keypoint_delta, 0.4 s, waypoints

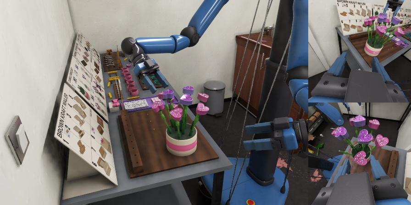R -5 403 870, 52 65 -55, -72 0 -69, 57. L 267 455 577, -86 36 37, 40 0 92, 73. Base. Camera 660, -3 48 88, 100 6 0

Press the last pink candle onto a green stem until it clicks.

R499499502 L500500500 B500500500
